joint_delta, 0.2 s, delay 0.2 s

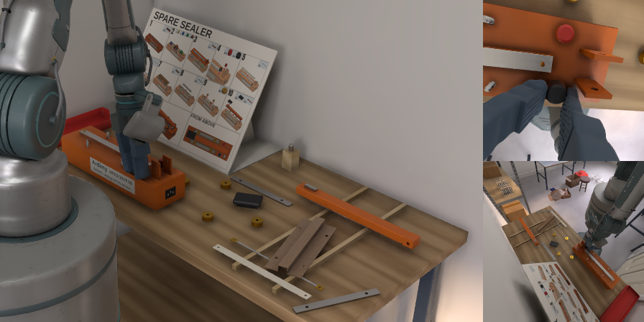R joints -35 39 125 -21 23 -125, 384 203 78, 0 -17 -99, -1 -99 17, 20. Torso joints 255. Base. Camera -418 -1043 895, 58 67 -47, 77 -64 4

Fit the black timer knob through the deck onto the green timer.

R501500501503501496515 B500500500
